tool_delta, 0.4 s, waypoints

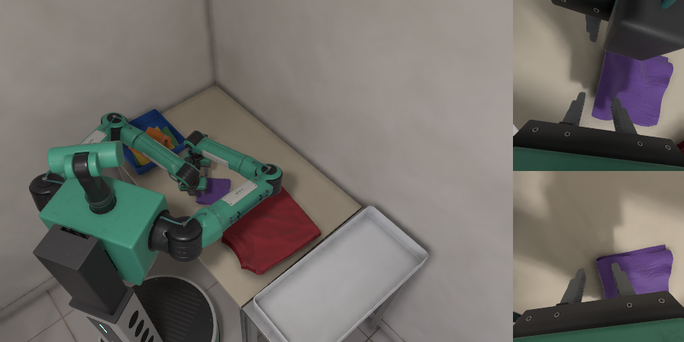R -253 1494 1153, -1 100 0, 100 1 -10, 44. L -260 1495 1052, 4 96 29, 100 -3 -2, 44. Base. Camera 1543, 0 79 61, 100 0 0

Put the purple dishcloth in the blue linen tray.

R499504537493500500500 L493503533494500498501 B500500500
